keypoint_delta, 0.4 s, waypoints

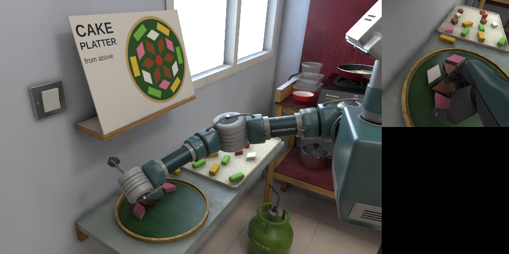R -164 615 762, -38 88 27, 58 0 81, 35, tips 15 12 125, 15 81 125, 6 43 74, -10 40 66, -21 39 60. Base. Camera 666, 0 42 91, 100 -1 0

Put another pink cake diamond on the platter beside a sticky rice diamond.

R500493502506503496494501493t500503500i500496500m500500501r500500501l501500500 B500500500
